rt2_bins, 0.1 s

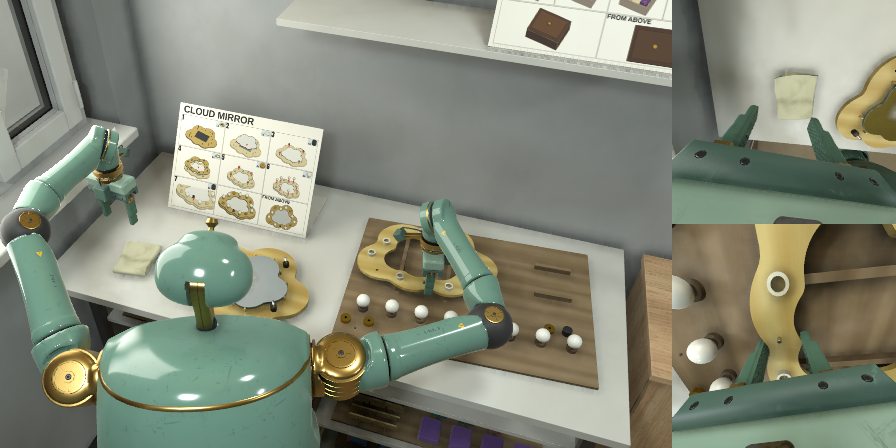R 506 -492 35, -1 -1 -100, 99 -17 -1, 45. L 675 269 141, 0 -1 -100, -46 -89 0, 70. Base. Camera -585 -162 1163, 76 -7 -65, -7 -100 2

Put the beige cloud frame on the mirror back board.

0 128 128 133 128 128 128 173 128 128 128 128 128 128 93 128 128 128
